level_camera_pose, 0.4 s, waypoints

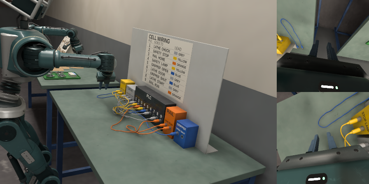R -175 480 1578, -17 87 45, 93 -1 37, 28. L -379 377 1828, 28 95 15, -47 0 88, 28. Base. Camera 572, 3 29 96, 99 -11 0
R456620644483587545593499537028 L405594707528595515453500588028 B500500500

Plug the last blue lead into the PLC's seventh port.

R450626651478587544588499547028
